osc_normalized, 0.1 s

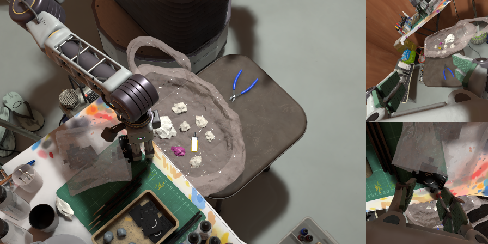R 616 -542 706, -1 -3 -100, -89 45 0, 59. L 488 16 775, 48 -71 -51, -86 -29 -41, 112. Camera 980 -718 1698, -31 27 -91, 64 77 1

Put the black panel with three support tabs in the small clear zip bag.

[-0.006, -0.013, -0.001, -0.005, -0.002, 0.007, 0.08, 0.000, 0.000, 0.000, 0.000, 0.000, 0.000, -1.00]
